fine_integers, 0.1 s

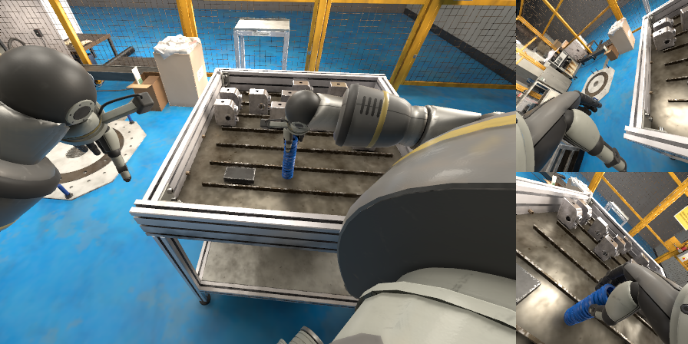R 539 -437 137, 0 0 -100, 71 -71 0, 26, tips 14 23 104, 20 58 105, 2 65 106, -12 55 102, -23 57 92. L 597 -39 274, 0 0 -100, -100 0 0, 81, tips 13 10 103, 18 -89 104, 3 -89 105, -11 -90 102, -24 -88 86. Camera 210 -51 550, 53 -44 -73, -64 -77 0
53912,-43680,13653,29023,11997,40,2584,1389,2257,10379,2013,5751,10523,163,6451,10625,-1198,5534,10207,-2345,5651,9193,59666,-3852,27367,22234,-22191,-14,8060,1262,1031,10331,1774,-8899,10427,335,-8948,10526,-1055,-9014,10208,-2357,-8787,8574

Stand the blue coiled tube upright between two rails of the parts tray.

54087,-44900,16240,29020,11990,39,1152,1474,3367,10073,1670,4983,10296,402,5348,10323,-1037,5270,10115,-2328,5656,9190,59644,-3859,27404,22230,-22194,2,8060,1262,1031,10331,1774,-8899,10427,335,-8948,10526,-1055,-9014,10208,-2357,-8787,8574
